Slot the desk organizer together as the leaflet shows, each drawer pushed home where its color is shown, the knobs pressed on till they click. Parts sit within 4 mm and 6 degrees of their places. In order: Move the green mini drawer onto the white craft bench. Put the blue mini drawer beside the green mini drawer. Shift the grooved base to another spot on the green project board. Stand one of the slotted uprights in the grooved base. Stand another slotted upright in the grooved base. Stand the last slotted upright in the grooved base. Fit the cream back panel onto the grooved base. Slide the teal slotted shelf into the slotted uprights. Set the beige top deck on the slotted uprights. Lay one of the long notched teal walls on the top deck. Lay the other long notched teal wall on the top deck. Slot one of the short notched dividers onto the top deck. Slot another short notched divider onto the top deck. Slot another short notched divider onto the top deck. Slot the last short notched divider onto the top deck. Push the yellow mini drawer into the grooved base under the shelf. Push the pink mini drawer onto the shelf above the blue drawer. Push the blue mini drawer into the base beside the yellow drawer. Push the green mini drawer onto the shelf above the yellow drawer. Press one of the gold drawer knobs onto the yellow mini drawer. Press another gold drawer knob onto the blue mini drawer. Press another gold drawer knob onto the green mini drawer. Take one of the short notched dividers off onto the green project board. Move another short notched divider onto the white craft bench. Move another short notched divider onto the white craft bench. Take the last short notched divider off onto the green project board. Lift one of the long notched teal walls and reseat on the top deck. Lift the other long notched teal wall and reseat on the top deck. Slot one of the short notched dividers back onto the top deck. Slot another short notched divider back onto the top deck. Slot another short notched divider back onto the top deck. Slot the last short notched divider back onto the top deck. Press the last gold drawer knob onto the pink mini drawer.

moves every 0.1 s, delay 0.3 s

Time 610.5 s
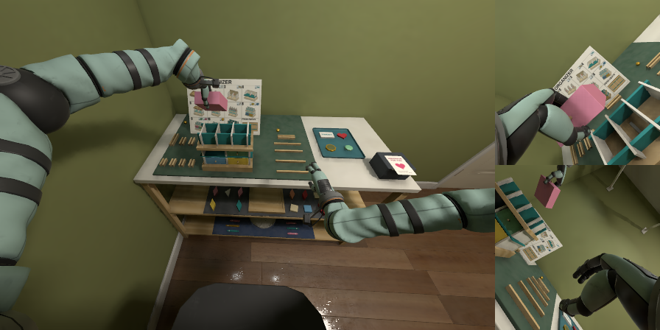C547 R553614340504566575487426566041t513513605i518566605m503566605e613559278 L463573395500600509494509401010t513473604i518451604m504450603e416528308

hold
hold
hold
hold
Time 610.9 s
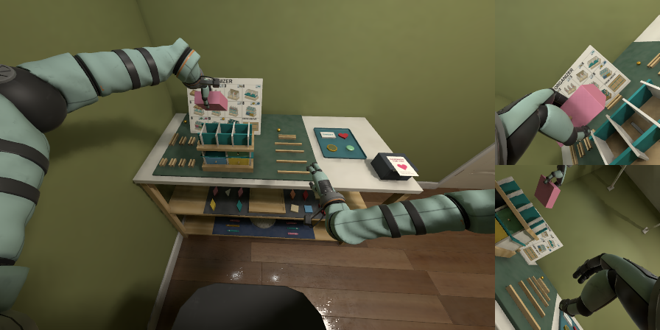C547 R553614338504566575487426566041t513513605i518566605m503566605e615559276 L463573394500600509494509401010t513473604i518451604m504450603e417528306

hold
hold
Re499500501 Le500508502
Le499513503
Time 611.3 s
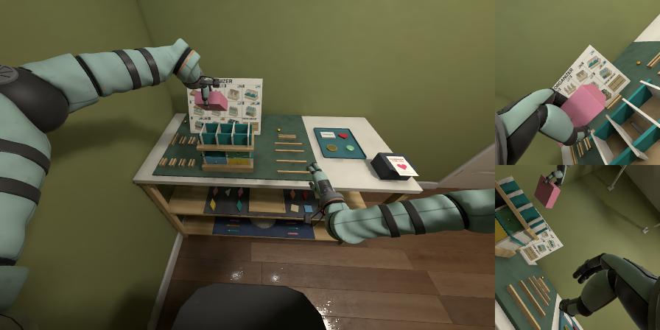C547 R553614339504566575487426566041t513513605i518566605m503566605e614559277 L463573394500600509494509401010t513473604i518451604m504450603e417528306

L498493496498497500500
L496484493495493499500
L493482488492486499500
L490488483488479500500
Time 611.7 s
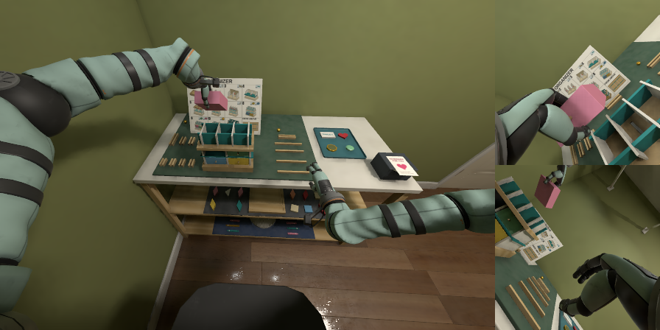C547 R553613339504566575487426566041t513513605i518566605m503566605e614559277 L463572394499600509494509401010t513473604i518451604m504450603e416530307

L488493478485473500500
L487496474484467499500
L488499473486463498500
L490501473488461499500
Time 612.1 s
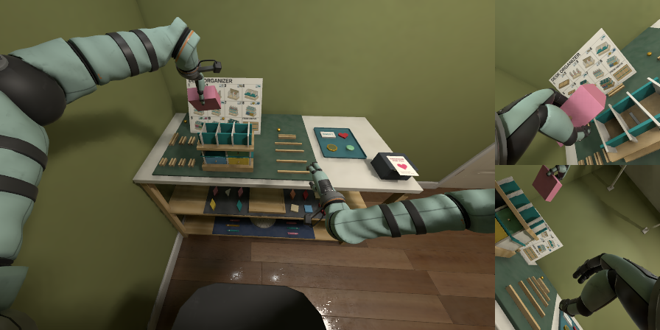C547 R553613339504566575487426566041t513513605i518566605m503566605e614559277 L460567388500600494519494402009t513473603i518451604m504450603e419525306

L492502474490461499500
L495502475492461499500
L497502476494461499500e508502503
L499504476495460499500
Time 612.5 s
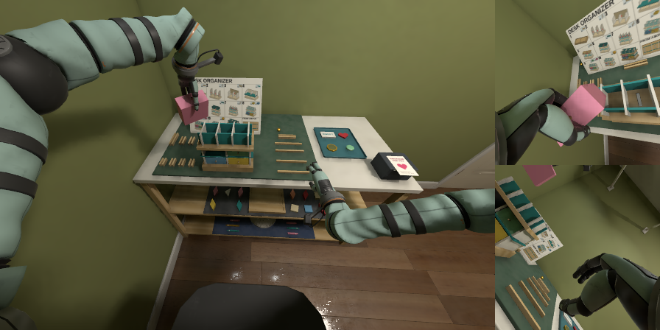C547 R553613339504566575487426566041t513513605i518566605m503566605e614559277 L455567376512597477567476430009t513472603i518451604m504450603e424520306

L499506476495459500500
L500506476496459501500
L502507476495459501500
L504508475494460502500
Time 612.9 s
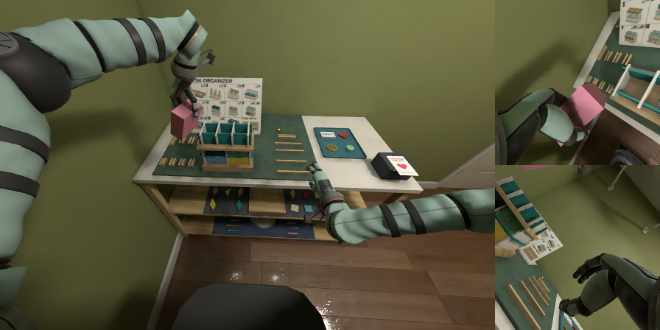C547 R553613339504566575487426566041t513513605i518566605m503566605e614559277 L455569366527594481594470482009t513472603i518451604m504450603e426519306

L507509473492459502500
L509510471490458502500
L511509470487459503500
L512507470484462502500
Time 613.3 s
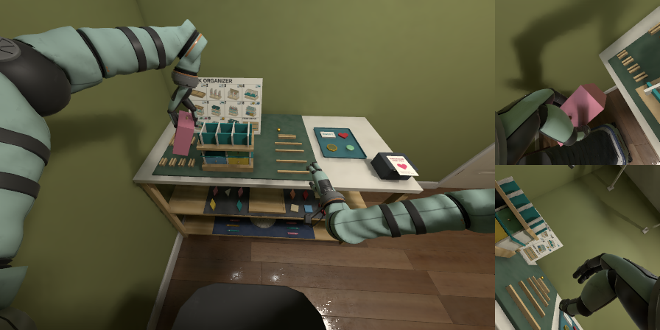C547 R553613339504566575487426566041t513513605i518566605m503566605e614559277 L456573356533594494587473542009t513472603i518451605m504450603e424520306

L516505470481465500500
L519502470477465498500
L522499471473467496500
L524496473471471494500
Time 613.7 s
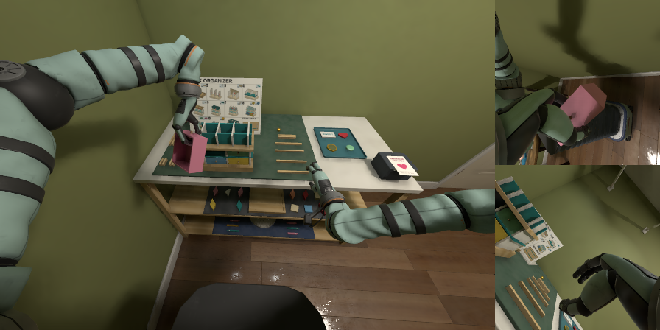C547 R553613339504566575487426566041t513513605i518566605m503566605e614559277 L462576344533594495547489587009t513472603i518451605m504451603e420527307

L524493476470474492500
L523490479469475489500
L522487484468476486500
L520485490468477484500e488545488
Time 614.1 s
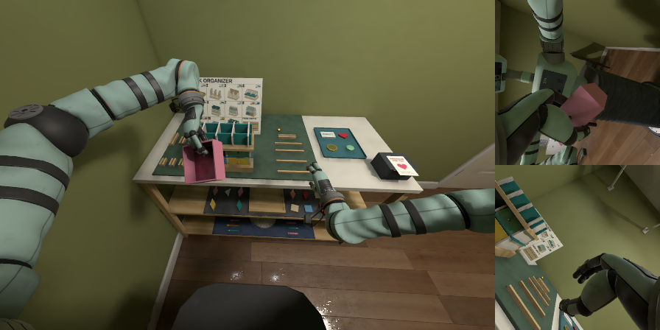C547 R553613339504566575487426566041t513513605i518566605m503566605e614559277 L472575332544587476503525597009t513472603i518451605m504451603e414543308

L518484497469477483500e488542485
L517483502470476482500
L514485507472474481500
L511486512473472480500
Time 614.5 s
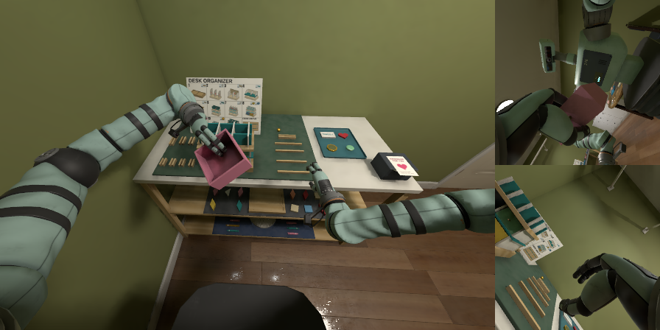C547 R553613339504566575487426566041t513513605i518566605m503566605e615559277 L483569326570560461482567572008t513472603i518451604m504451603e408563305

L506490517475471481500t502490497i500505499m499502500
L503496520477470483500
L500502522479468486500
L496507523481465489500
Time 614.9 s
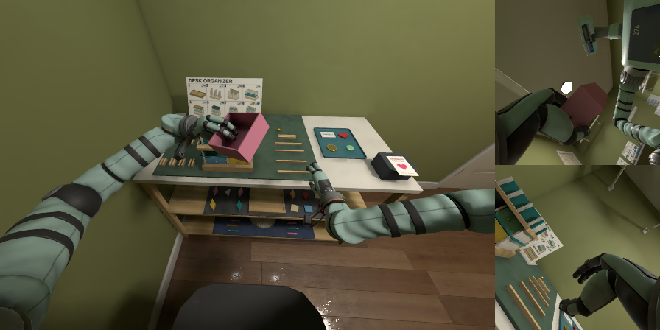C547 R553613339504566575487426566041t513513605i518566605m503566605e614559277 L489563330592529472482592535008t513472603i518451604m504451603e402581296

L492513523483462492500
L488519523484460496500
L483524521486460500500
L479527517487461503500
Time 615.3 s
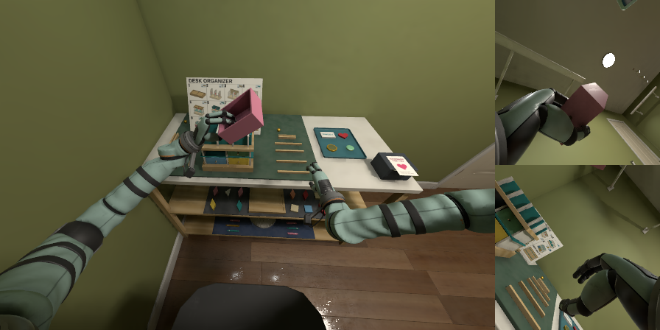C547 R553613339504566575487426566041t513513605i518566605m503566605e615559277 L489563343598506520495600495008t513472603i518452605m503451603e400598283

L476530513485462506500
L473533509484462509500
L471536504482463512500e536521468
L471539499479466514500e530514476
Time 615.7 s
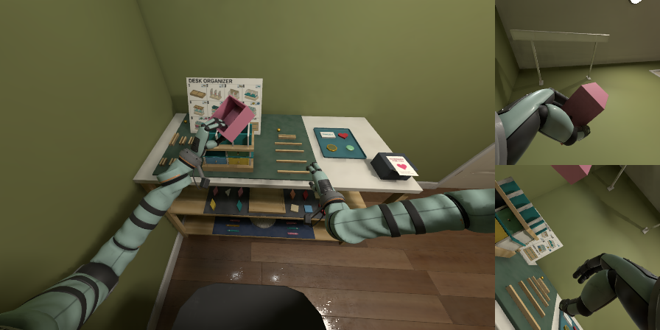C547 R553613339504566575487426566041t513513605i518566605m503566605e614559277 L481575354572517568502596474007t513472603i519452605m503452603e409615266

L473536495479471514500e521508485
L477532492481477512500e509503494
L482525492484483510500e500500500
L487518492488488508500e501500501
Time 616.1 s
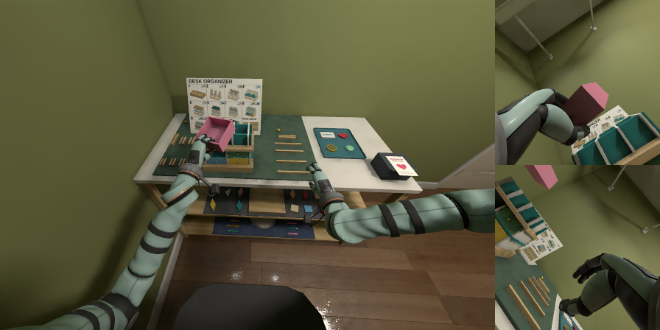C547 R553614339504566575487426566041t513513605i518566605m503566605e614559278 L467592356525548584504586450007t513472603i519452605m503452603e422625252

L492510494492493505500
hold
L499499498499499501500
hold
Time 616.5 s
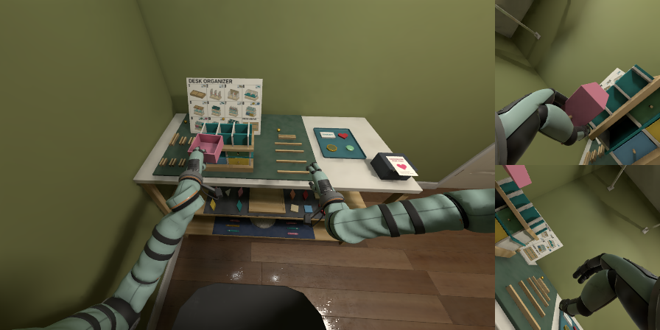C547 R553614339504566575487426566041t513513605i518566605m503566605e614559277 L460603353499566575506575434007t513472603i519452605m503452603e424626250

hold
hold
L500502499500499500500
L500506499500498499500
L500512499500498499500e497500497
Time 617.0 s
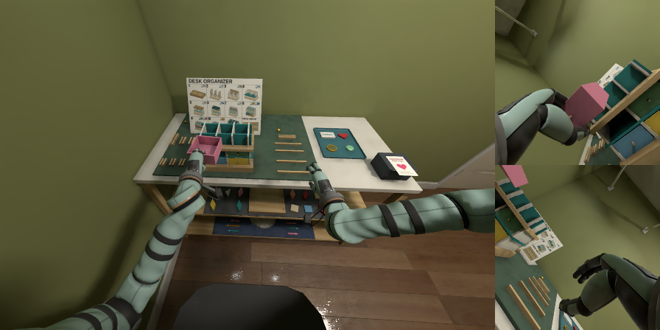C547 R553614339504566575487426566041t513513605i518566605m503566605e614559278 L459604353497567574506574433007t513472603i519452605m503452603e424626250

L500517499501497499500e492499498
L499524500501496499500e498501495
L499528500500496499500e504502492
L500529501500497499500e500500497
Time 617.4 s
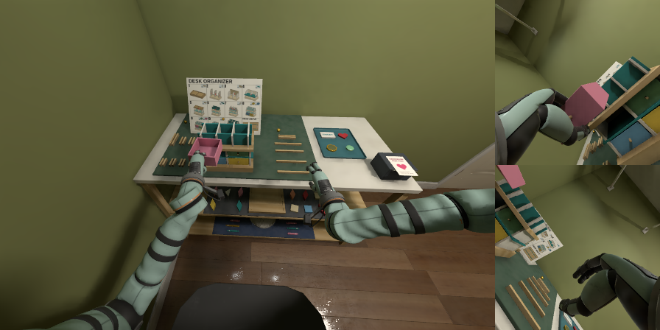C547 R553614339504566575487426566041t513513605i518566605m503566605e614559278 L459607353496568574508574433007t513472603i519452605m503452603e425626249

L502527503500497499500e497499501
L500522504
L500516504
L500510502
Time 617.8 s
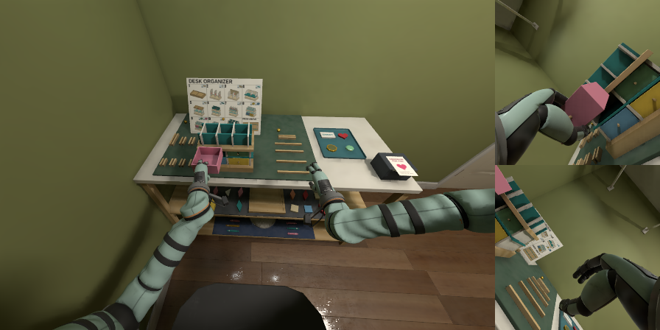C547 R553614339504566575487426566041t513513605i518566605m503566605e614559278 L459619354492567574513574434007t513472603i519452605m503452603e424626247

L500505501
hold
L500499499
hold
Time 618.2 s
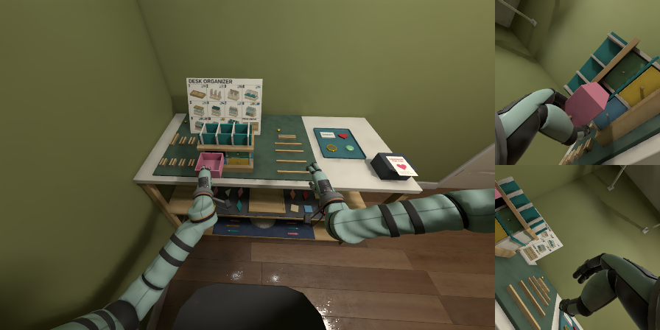C547 R553614339504566575487426566041t513513605i518566605m503566605e614559277 L460628355491567574514574434007t513472603i519452605m503452603e424626247

Lt501490497i499505498m501500500
hold
L499498501
L500498503500499500500
L500499504
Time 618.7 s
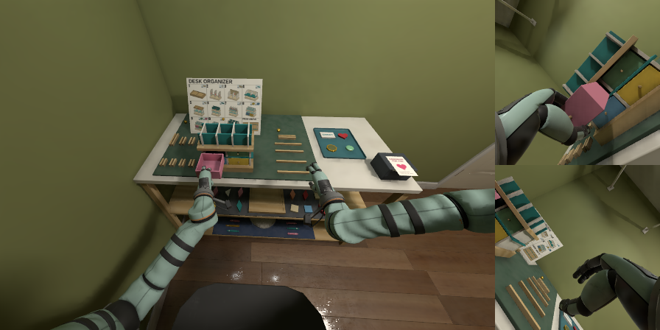C547 R553614339504566575487426566041t513513605i518566605m503566605e614559278 L460629356491567573514574434007t513472603i518452605m503452603e425626247

L500499504
L500498504
L500498504
L500499504
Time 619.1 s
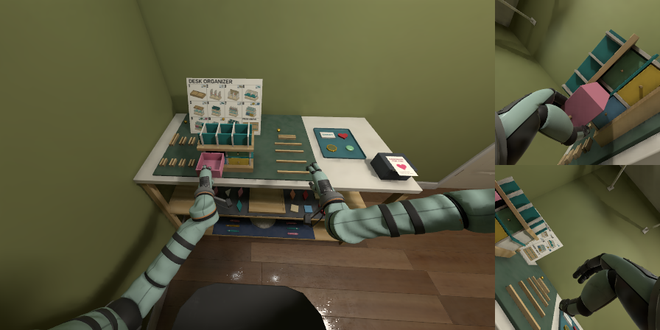C547 R553614339504566575487426566041t513513605i518566605m503566605e614559278 L460629357491567573515574434007t512472603i518452604m504452603e425626249

L500499504
L499498505
L499497504
hold
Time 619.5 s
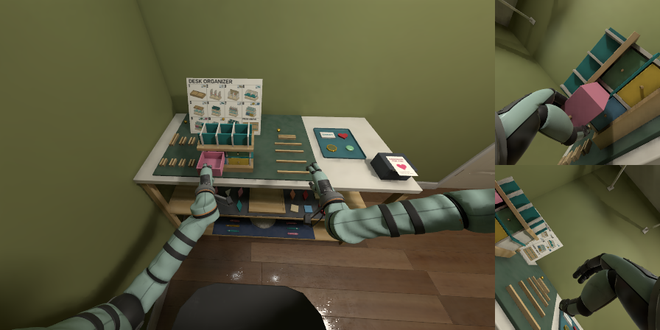C547 R553614339504566575487426566041t513513605i518566605m503566605e614559278 L460629359491567573515574434007t512472603i518452604m504452603e426626251

hold
hold
L500499499
L500499500500499500500
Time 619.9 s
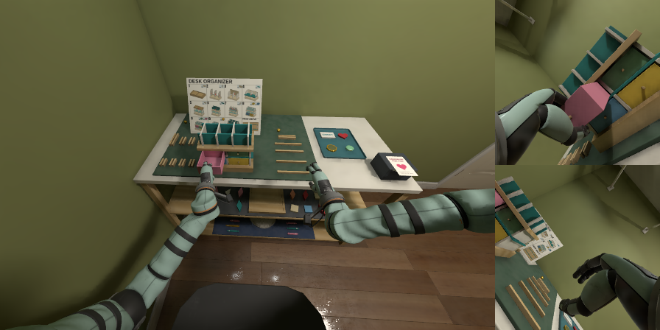C547 R553614339504566575487426566041t513513605i518566605m503566605e614559278 L460628361491567573515574434007t512472603i518452604m504452603e426626252

Le499499504
L500498500501499499500
L500498501e495498506
L500498503e493496509
L500498504e496497508
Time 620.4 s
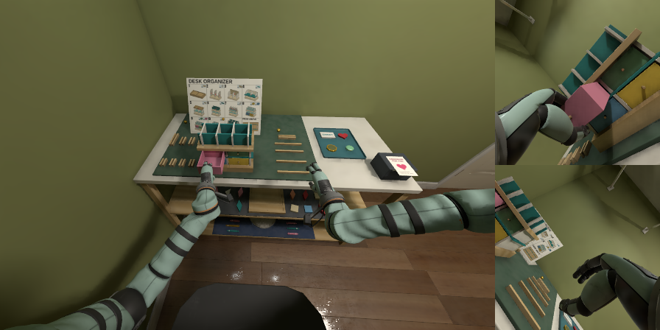C547 R553614339504566575487426566041t513513605i518566605m503566605e614559278 L460628361490567573516574434007t512472603i518452604m504452603e426625253

L500498504
L499499503
L499498504t503490497
L500498505
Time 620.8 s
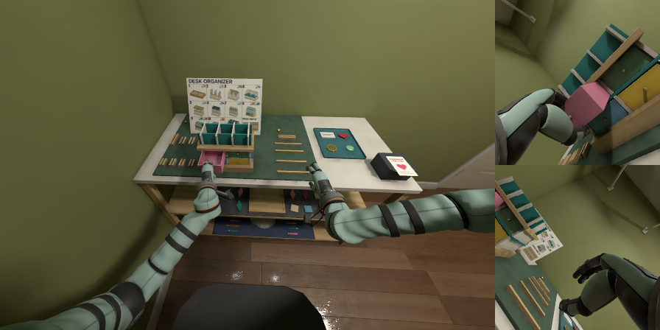C547 R553614339504566575487426566041t513513605i518566605m503566605e614559277 L461628363490567574516574435007t512472603i518452604m504452603e425624256

L500498504
L500498504
L500499505
L499499505
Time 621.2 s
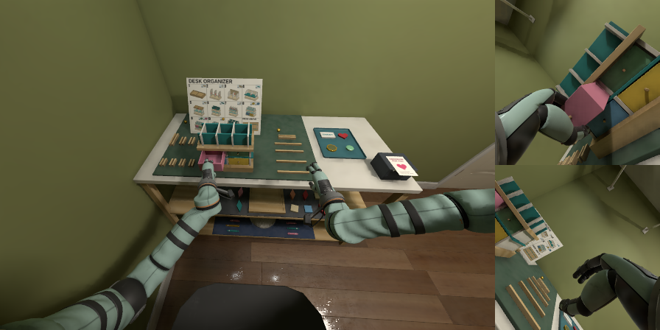C547 R553614339504566575487426566041t513513605i518566605m503566605e614559277 L461628366490567573516574435007t513472603i518452604m504452603e425624257

L499498505
L499498505
L499498504
L499499504
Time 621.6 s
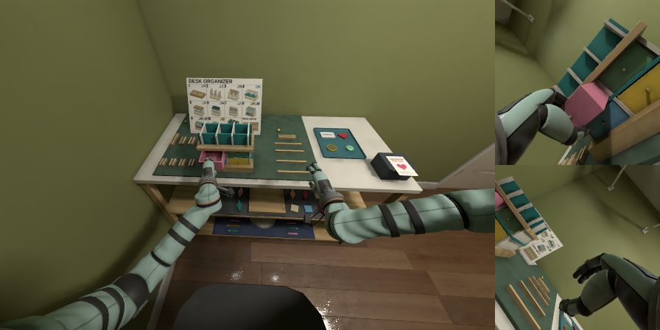C547 R553614339504566575487426566041t513513605i518566605m503566605e614559277 L461629368490567574516574435007t513472603i518452604m504452603e426623259

L500499505
L500498505
L499499504
L499499503
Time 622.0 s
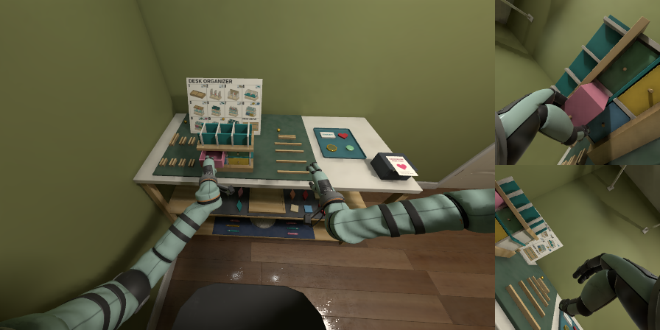C547 R553614339504566575487426566041t513513605i518566605m503566605e614559277 L461629371490567574516574435007t513472603i518452604m504452603e426623261

hold
hold
Lt502491498i499504499
Lt501496499i500502500
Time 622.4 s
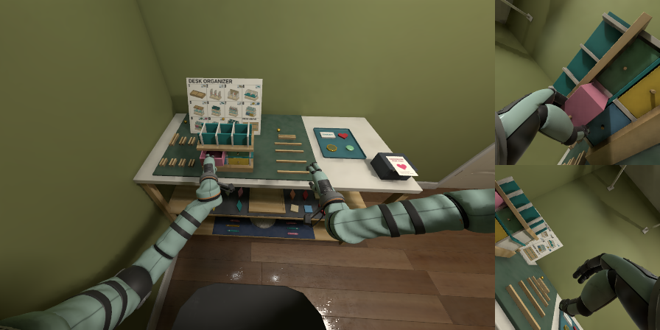C547 R553614339504566575487426566041t513513605i518566605m503566605e614559277 L461629373490567574516574435007t513472603i518452604m504452603e427622263

L500499498t500501500i501500500
Li500499500m500499500
Lt500501500i500498500m500497500
Lt500501500i500497500m500496500
Lt500503500i500496500m500496501
